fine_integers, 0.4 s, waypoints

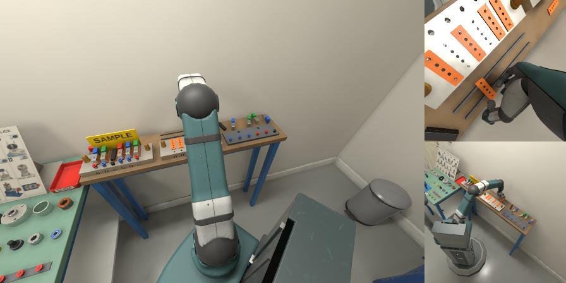R 482 -411 53, -20 -62 -76, 58 55 -60, 22, tips 17 21 106, 17 72 108, 6 44 74. Base. Head -53 44. Camera -10 107 600, 43 -57 -69, -80 -60 0
48240,-41053,5295,10217,27410,-10767,2172,1660,2129,10627,1656,7249,10761,643,4354,7411,0,0,0,-9239,7677

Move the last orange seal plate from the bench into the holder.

48221,-41009,6698,10219,27411,-10760,2229,1664,2119,10628,1620,7298,10739,644,4355,7423,0,0,-4,-9232,7674
